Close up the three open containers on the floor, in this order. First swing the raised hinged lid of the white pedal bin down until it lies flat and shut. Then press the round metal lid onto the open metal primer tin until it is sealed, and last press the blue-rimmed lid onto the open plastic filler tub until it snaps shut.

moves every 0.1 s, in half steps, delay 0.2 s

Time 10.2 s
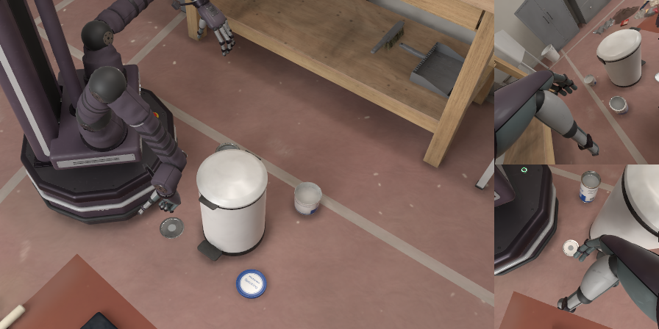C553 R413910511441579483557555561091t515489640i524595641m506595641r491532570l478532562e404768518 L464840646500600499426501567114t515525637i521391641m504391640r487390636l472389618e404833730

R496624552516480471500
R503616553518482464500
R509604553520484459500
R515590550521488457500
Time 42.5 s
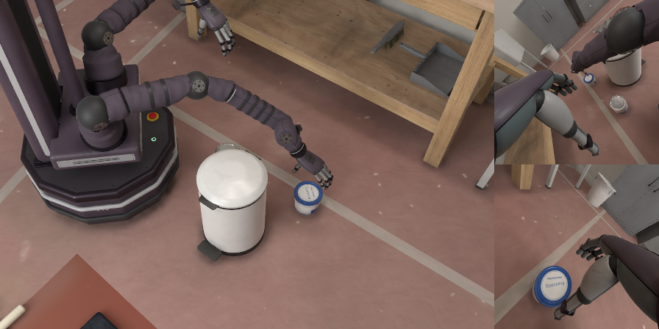C553 R557933563501600500592499460114t515476637i521610640m504609640r488610636l472609619e452840592 L464840646500600500426500567114t515525637i521391641m504391640r487390636l472389618e405833729

R500498500
hold
hold
hold
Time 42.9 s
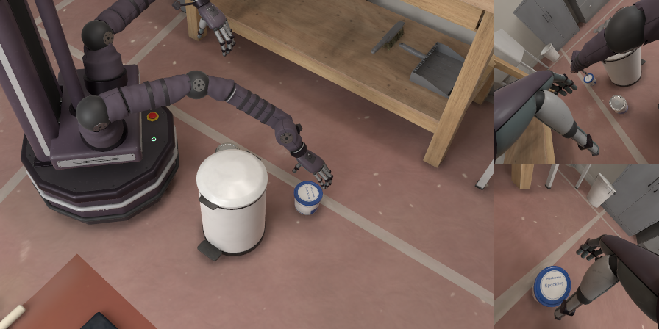C553 R557932562501600500592499460114t515476637i521610640m504609640r487610636l472609619e452839592 L464840646500600500426500567114t515525637i521391641m504391640r487390636l472389618e405833729

hold
hold
hold
hold
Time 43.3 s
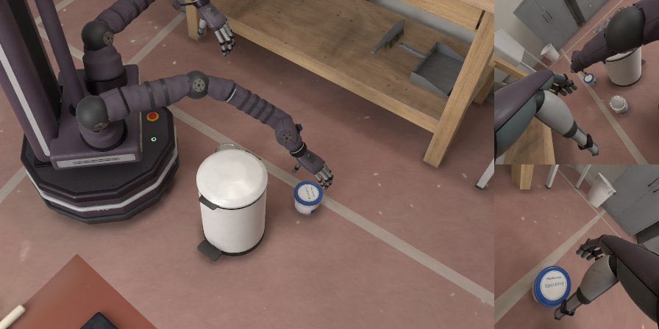C553 R557932563501600500592499460114t515476637i521610640m504609640r487610636l472609619e452839592 L464840646500600500426500567114t515525637i521391641m504391640r487390636l472389618e405833729

hold
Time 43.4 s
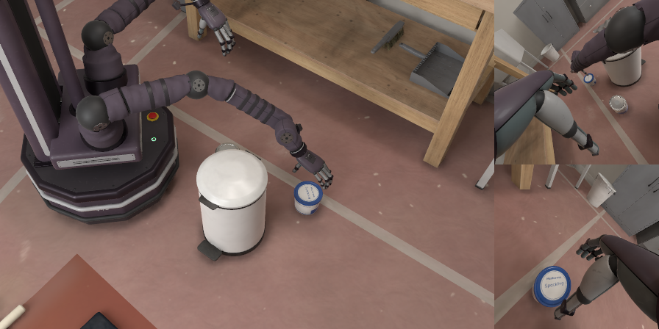C553 R557932563501600500592499460114t515476637i521610640m504609640r487610636l472609619e452839592 L464840646500600500426500567114t515525637i521391641m504391640r487390636l472389618e405833729

hold
hold
hold
hold
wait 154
done
